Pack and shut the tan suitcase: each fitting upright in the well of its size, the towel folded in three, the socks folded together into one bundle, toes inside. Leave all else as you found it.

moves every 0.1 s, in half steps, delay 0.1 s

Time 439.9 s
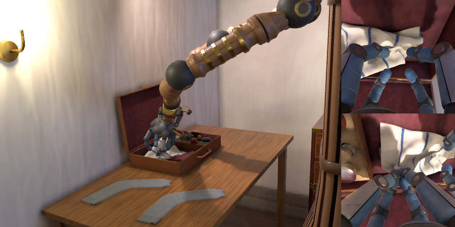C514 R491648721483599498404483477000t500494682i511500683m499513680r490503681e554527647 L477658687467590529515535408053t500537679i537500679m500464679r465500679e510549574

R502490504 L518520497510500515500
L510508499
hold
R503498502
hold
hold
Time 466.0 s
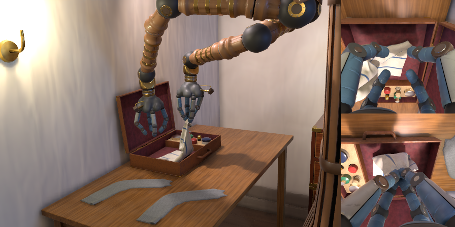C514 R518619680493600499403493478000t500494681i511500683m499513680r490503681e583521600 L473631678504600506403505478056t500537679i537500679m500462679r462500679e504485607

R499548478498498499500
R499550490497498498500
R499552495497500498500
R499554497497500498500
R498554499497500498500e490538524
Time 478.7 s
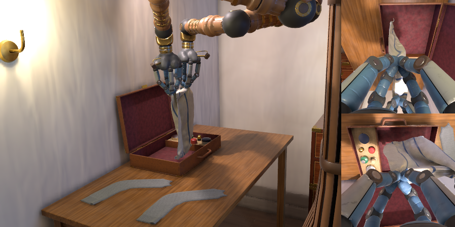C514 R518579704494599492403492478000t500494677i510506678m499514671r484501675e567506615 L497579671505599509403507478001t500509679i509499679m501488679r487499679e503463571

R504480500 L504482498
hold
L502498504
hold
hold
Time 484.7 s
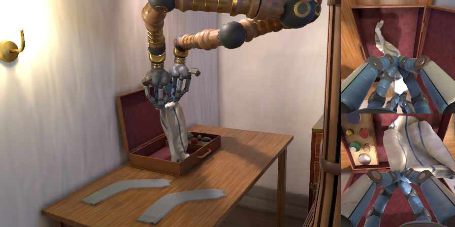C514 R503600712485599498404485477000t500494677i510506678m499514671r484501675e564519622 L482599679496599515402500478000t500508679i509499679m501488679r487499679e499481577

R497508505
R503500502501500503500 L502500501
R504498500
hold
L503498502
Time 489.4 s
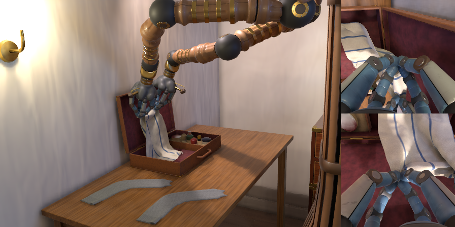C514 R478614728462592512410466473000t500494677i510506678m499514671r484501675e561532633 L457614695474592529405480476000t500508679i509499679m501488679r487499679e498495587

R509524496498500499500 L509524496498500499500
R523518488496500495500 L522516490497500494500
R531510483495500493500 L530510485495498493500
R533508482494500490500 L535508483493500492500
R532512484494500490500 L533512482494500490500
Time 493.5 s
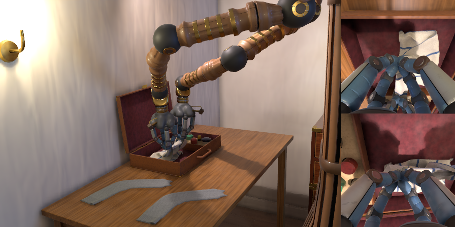C514 R509650709494599492403492477000t500494677i510506678m499514671r484501675e567543632 L488650675505599509403507477000t500508679i509499679m501489679r488500679e500517586

R497480501 L497478501
R495470501e493494505 L495468501
R494464503 L495460501
R492460502 L492454502
R490458501 L492456502
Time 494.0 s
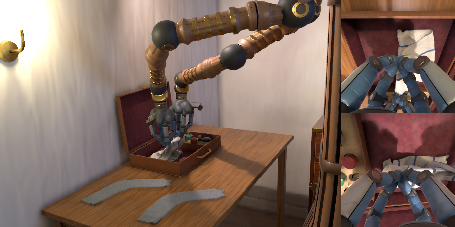C514 R508644709494599492403492477000t500494677i510506678m499514671r484501675e566541631 L487644675505599509403507477000t500508679i509499679m501489679r488500679e499513585

R492460502 L493456500
R492462502 L495458501
R491460504 L492456502
R491460504 L492456502
R492460502e490486510 L492456502
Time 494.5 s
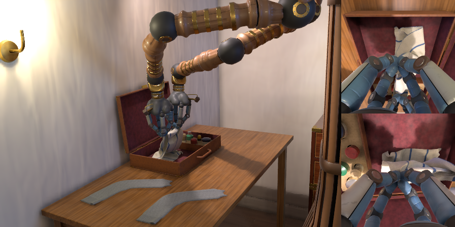C514 R504633709494599492403492477000t500494677i510506678m499514671r484501675e564534630 L484632676505599509403507477000t500508679i509499679m501489679r488500679e498505582

R490460501e493490508 L492456502
R492460502 L492456502
R492462502 L493458500
R494468503 L495466501
R495476501 L496476502
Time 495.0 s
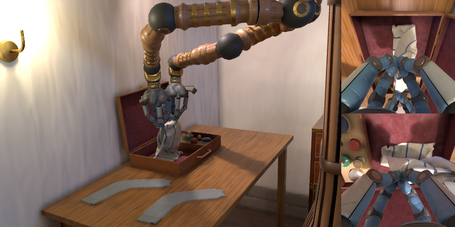C514 R501623709494599492403492477000t500494677i510506678m499514671r484501675e562529630 L481620676505599509403507477000t500508679i509499679m501489679r488500679e498498580

R499488502 L499486502
hold
hold
hold
hold
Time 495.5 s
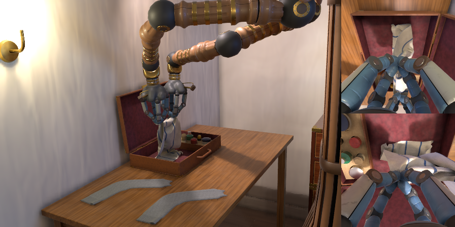C514 R500620710494599492403492477000t500494677i510506678m499514671r484501675e561527630 L480617676505599509403507477000t500508679i509499679m501489679r488500679e498497580

hold
R504498500
hold
R503498499
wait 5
R497494505502496504500 L497494505504506505500
R491490511506492510500 L491492511507512511500
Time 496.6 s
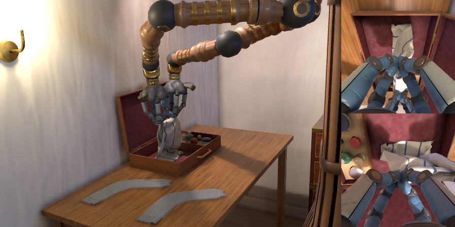C514 R500619709494599492403492477000t500494677i510506678m499514671r484501675e562527630 L480617676505599509403507477000t500508679i509499679m501489679r488500679e498497580

R485484517510490515500 L484488519509518517500
R479480520514488520500 L480486523510522522500
R475480523516486521500 L476484525511524525500
R477480524516484521500 L476484525511524525500
R475480523517484522500 L474484524510524527500
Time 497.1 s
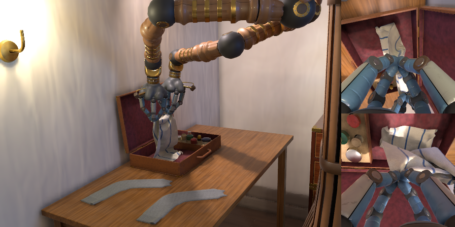C514 R494616714481598500408482466000t500494677i510506678m499514671r484501675e564529627 L474614681491598518400492495000t500508679i509499679m501489679r488500679e498493579

R475482523517486522500 L475486523510524527500
R475484523517486519500e514532496 L477486524507524527500
R476484521517486519500 L475486523506524526500e502490513
R476486521517486519500 L475488523506522526500
R476488521518486517500 L474490522504522528500
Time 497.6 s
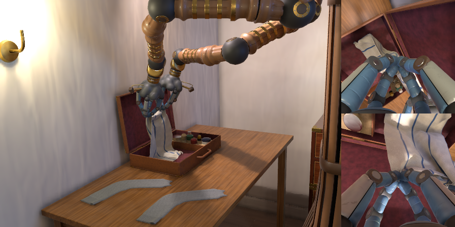C514 R486611721462592511418473449000t500494677i510506678m499514671r484501675e568535624 L465610688473592529407468517000t500508679i509499679m501489679r488500679e498489581

R475490520519486516500 L475492520503524527500
R472492521519486516500 L475492520501524526500
R473496519519488516500 L473494519500522528500
R476500518519488516500 L475500520498520527500
R482510515514490513500 L482510515500514521500e500526512
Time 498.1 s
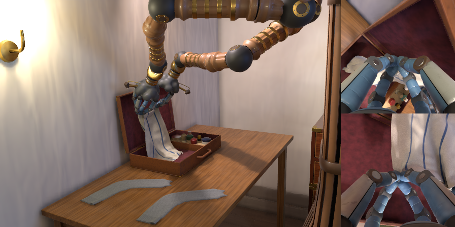C514 R477608726448583520430472434001t500494677i509506678m499514671r485501675e571543625 L456608694459583538424446535000t500508679i509499679m501489679r488500679e498490582

R487520511509494508500 L488520509501508514500e499534509
R493526508506498506500 L493524505502504508500e499538506
R498528503 L498526503e499536506
R501530503502500504500e499512509 L499528502502500504500e500536507
R501526503e506522513 L501528503
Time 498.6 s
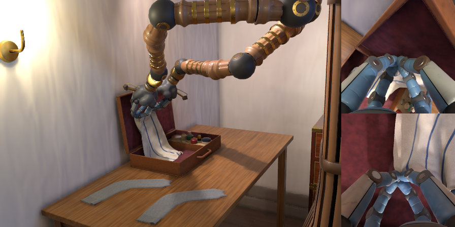C514 R472614729442577524435473429001t500494677i509506678m499514671r485501675e575551627 L452614697453578542434438541000t500508679i509499679m501489679r488500679e498497584

R499520502501500503500 L501520503
R503516502 L503514502501500503500
R503506502 L502506501
L502500501
hold
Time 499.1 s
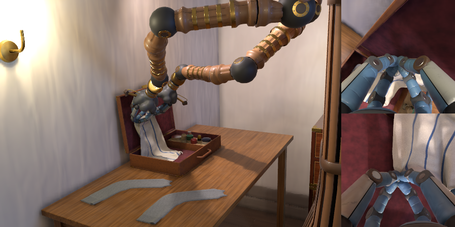C514 R472619730440576525436473428001t500494677i509506678m499514671r485501675e576555628 L451619697451576543435436540000t500508679i509499679m501489679r488500679e498503584

hold
hold
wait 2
R508502498 L508500498
R513504494 L513502494
R520506489 L520504489
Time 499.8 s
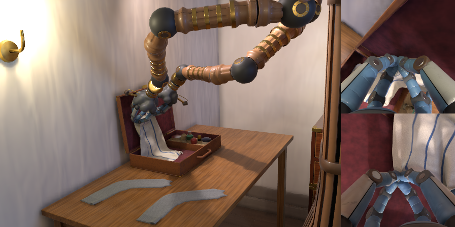C514 R473620729440576525436473428001t500494677i509506678m499514671r485501675e577555628 L452620697451576543435436540000t500508679i509499679m501489679r488500679e498503584

R526506487 L527508486
R526508487 L527510486
R526510487 L526510487
R526512487 L526510487e500510496
R524514486 L526514487e500510496
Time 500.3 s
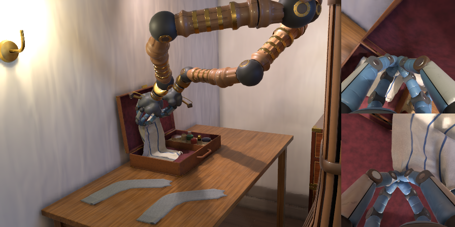C514 R479622725440576525436473428001t500494677i509506678m499514671r485501675e582558624 L458622693451576543435435540000t500508679i509499679m501489679r488500679e498506579

R526518487 L527518486498500499500
R530520485 L530520485
R532520484499500497500 L532522484e503536479
R532524481 L532524484501500498500e505550471
R531524483498500499500 L531524483499500497500e506546474
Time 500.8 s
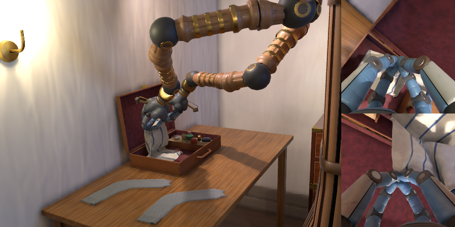C514 R486628721441577525435473428001t500494677i509506678m499514671r485501675e588561619 L466628688452577542434436540000t500508679i509499679m501489679r488500679e498511575

R531526483 L531524483e505534487
R531526486498500499500 L531524483e504524493
R531526486499500497500 L531524486498500499500
R530524485499500497500 L531524483
R531524483 L531524483498500499500
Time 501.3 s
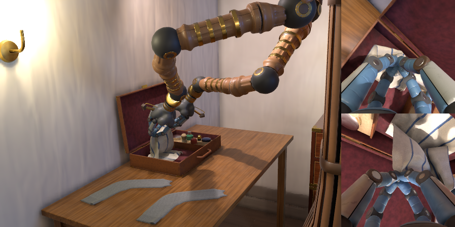C514 R494635716442578524435473429001t500494677i509506678m499514671r485501675e595565616 L473635684453578541433438541000t500508679i509499679m501489679r488500679e499520570

R531522483498500499500 L531524483499500497500
R531522483498500496500 L531522483499500497500e504516493
R530522485 L530520485e504514498
R529522487499500497500 L530520485498500499500
R529520487499500497500 L530520485498500496500
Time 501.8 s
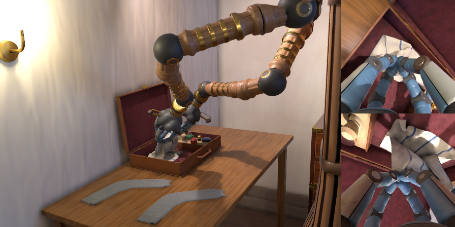C514 R502642711443579523434474429001t500494677i509506678m499514671r485501675e601567612 L481642679454579541432439541000t500508679i509499679m501489679r488500679e501525566

R530518485498500496500 L528520484498500496500
R529518482498500496500 L528520484498500496500
R529520482498500496500 L530518485e503510495
R530520485 L530518485498500496500
R529518487498500496500e518508497 L529518487
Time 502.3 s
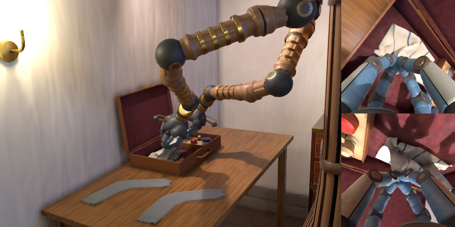C514 R509648706446581522434474430001t500494677i509506678m499514671r485501675e607567609 L489648674457581540430442542000t500508679i509499679m501489679r488500679e502529564

R522514490e513506498 L523514488498500499500
R518512492e504502498 L517510491498500499500
Re498500499 L511506497
hold
hold
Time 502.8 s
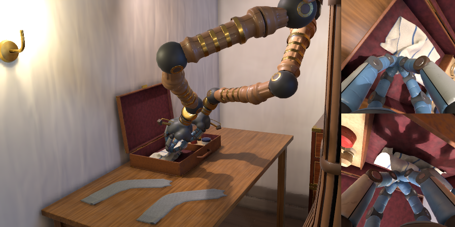C514 R514651704447582521433475430001t500494677i509506678m499514671r485501675e611569607 L493651671458582538429444543000t500508679i509499679m501489679r488500679e503532563

hold
R503498499
L503498499
R502500501498500499500 L500498500
R495502504497498501500 L496500502497500501500
R487504506496498500500 L490504506496498500500
R484506507494496499500 L482506508494496499500
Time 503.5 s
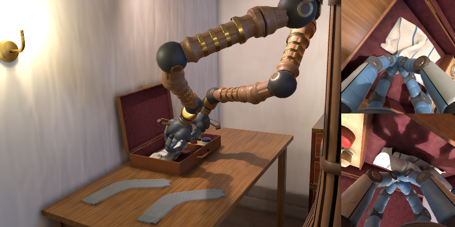C514 R513652704447582520434474430001t500494677i509506678m499514671r485501675e610569608 L492651671458583538429444544000t500508679i509499679m501489679r488500679e503532564

R482508508494496499500 L479508509494496499500
R478508510493498500500 L478506510494498499500
R477504512493498500500 L477504512494498499500e495484536
R475504515494498499500 L473504514494498499500
R474504517495498497500 L474504517494498499500
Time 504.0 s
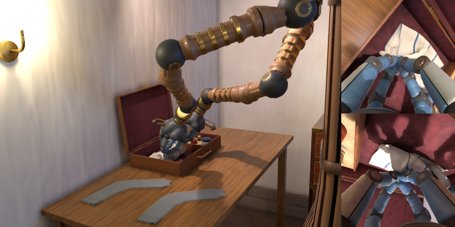C514 R507654706448584513435471430001t500494677i509506678m498514671r485501675e602569614 L486654674458585532427448544000t500508679i509499679m501489679r488500679e502529571

R474506517495498497500 L474504517494498499500
R474506517494498499500e469506537 L474504517495498497500
R476506518494498499500 L474506517495496497500
R476508518494498499500 L477508516495496497500
R476512518496500500500 L477512516497494498500
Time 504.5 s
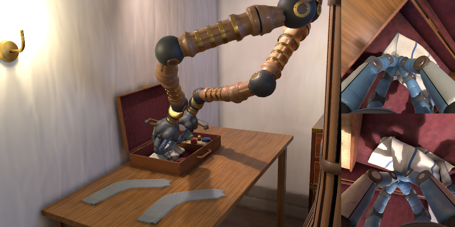C514 R499656711450586508435469430001t500494677i509506678m498514671r485501675e593569623 L478656678460588526425452545000t500508679i509499679m501489679r488500679e502527580

R479516516493502500500 L477514516497492498500e508508535
R479516516493504500500 L479516516498492496500e508510537
R479516516494504499500 L482516515499492497500e509512533
R482518515494504499500 L483518513499490497500
R486520513494504499500 L485520514502490497500
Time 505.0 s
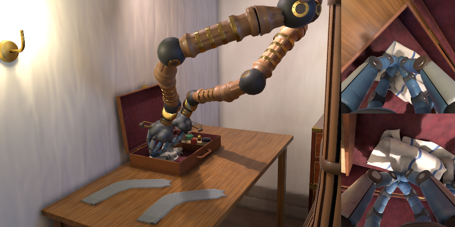C514 R491661715451587503434465434001t500494677i509506678m498514671r485501675e585568632 L471661682461590521420456541000t500508679i509499679m501489679r488501679e503529588

R488522512494504499500 L486520513503490495500
R490518510495506497500 L492520509500490496500
R493514508497504498500 L494514506499492497500
R498508503498502499500 L498508503501496498500
hold
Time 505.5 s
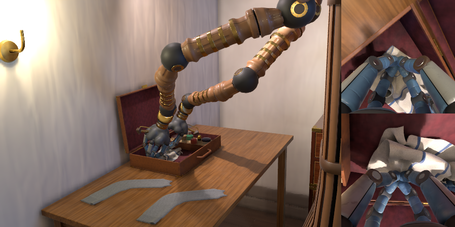C514 R488667718453588500430464438001t500494677i509506678m498514671r484501675e580567639 L467667685463591518415459533000t500508679i509499679m501489679r488501679e506535593

hold
hold
R502498501
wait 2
R502498501
hold
